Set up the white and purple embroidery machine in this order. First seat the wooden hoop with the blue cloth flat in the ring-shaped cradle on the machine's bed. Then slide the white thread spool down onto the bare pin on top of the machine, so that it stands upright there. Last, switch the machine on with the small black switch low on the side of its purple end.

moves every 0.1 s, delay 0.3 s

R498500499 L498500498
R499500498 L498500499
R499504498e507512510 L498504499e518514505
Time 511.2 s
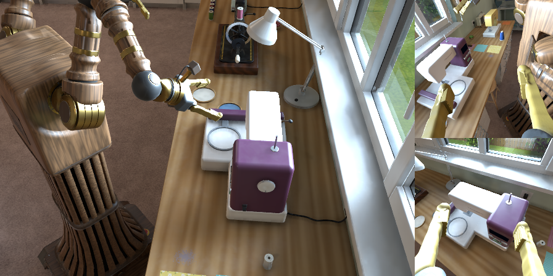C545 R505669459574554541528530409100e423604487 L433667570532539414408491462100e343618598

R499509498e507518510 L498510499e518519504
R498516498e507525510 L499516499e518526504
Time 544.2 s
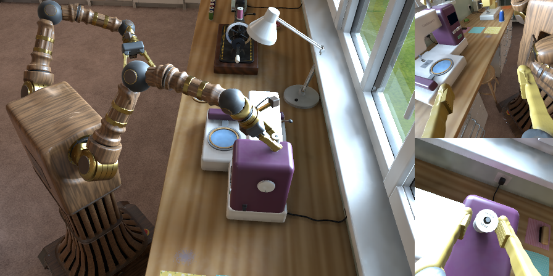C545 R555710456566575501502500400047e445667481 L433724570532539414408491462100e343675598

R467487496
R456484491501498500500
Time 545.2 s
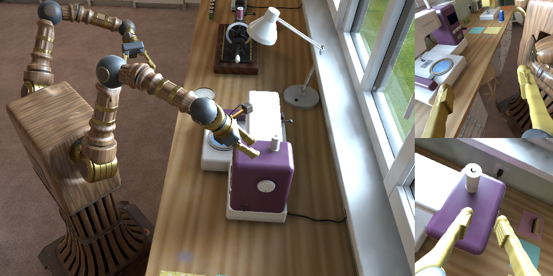C545 R534706443567574508512501401037e429657473 L433724570531539414408491462100e343675598

R486540466500479499494e541512477
R491548479500478499500e546517480
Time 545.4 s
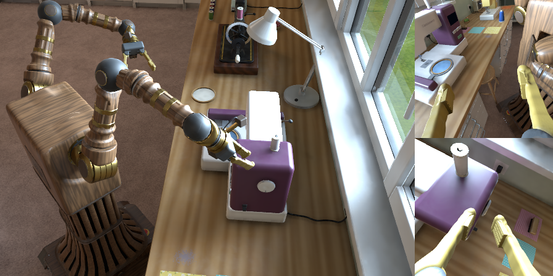C545 R530709434566574514519501402028e430657467 L433724570532539414408491462100e343675598

R495553488500477499495e551523485
R499559496500477499500e555529488
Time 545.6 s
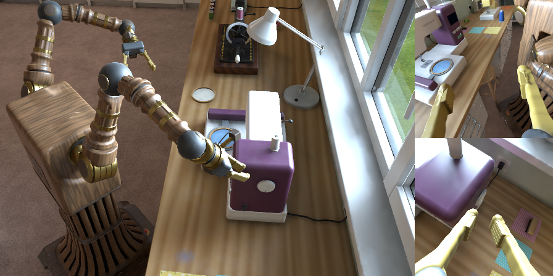C545 R527714426565573520529501404021e434657462 L433724570532539414408491462100e343675598

R502563501500477499497e552531484
R503565504500477499500e547531478
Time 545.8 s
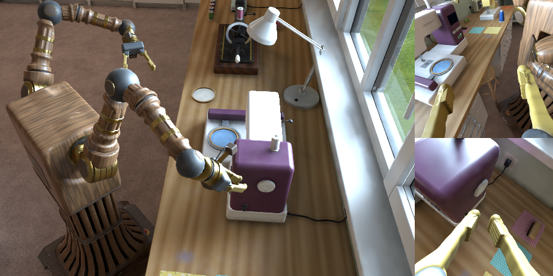C545 R525721422562573528540501408015e440659457 L433724570532539414408491462100e343675598

R503566505500477499495e542532474
R503565507501478499500
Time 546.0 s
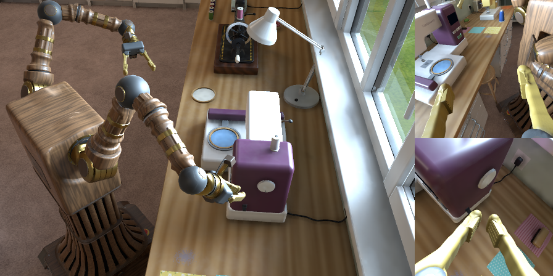C545 R525730421558573536552501414010e448662454 L433724570532539414408491462100e343675598

R504565509501481499500
R506562512500487499500
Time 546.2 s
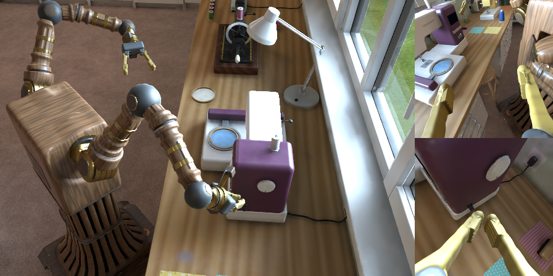C545 R525741421553573543563501422004e455666449 L433724570532539414408491462100e343675598

R508556513
R507545512
